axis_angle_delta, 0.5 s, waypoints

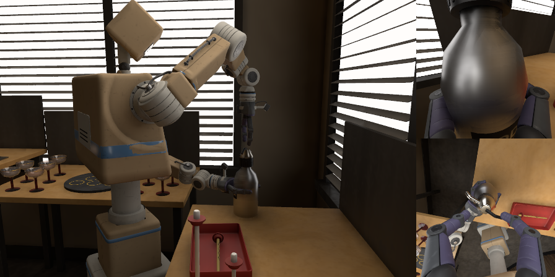R 445 -105 1075, 0 0 -100, -43 -90 0, 57, tips 0 -37 146, 0 36 146. L 458 -133 888, 47 -88 1, -88 -47 0, 65, tips 0 44 145, 0 -37 144. Base. Camera -296 -1034 1286, 51 84 -17, 85 -52 -1

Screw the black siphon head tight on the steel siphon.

right position: 0.0 0.0 -3.1; rotation: 0.01 0.00 1.00 64.0; gripper: 5.7; thumb: 0.0 0.0 0.0; index: 0.0 0.0 0.0
left position: 0.0 0.0 0.0; rotation: 0.98 0.21 0.03 0.1; gripper: 4.9; thumb: 0.0 -4.0 -1.0; index: 0.0 5.6 -2.5
base: 0.0 0.0 0.0
